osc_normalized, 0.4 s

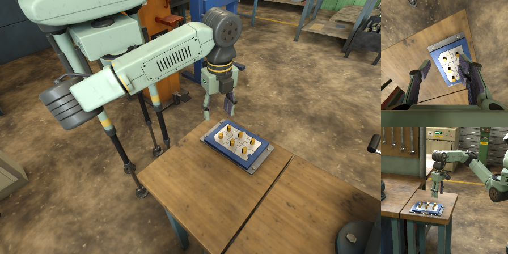R 600 135 121, 1 0 -100, 25 97 1, 62. Base. Camera 924 -182 523, -58 38 -72, 60 80 -7

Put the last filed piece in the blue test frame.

[-0.129, 0.022, 0.165, 0.002, 0.003, 0.214, -0.93, 0.000, 0.000, 0.000]
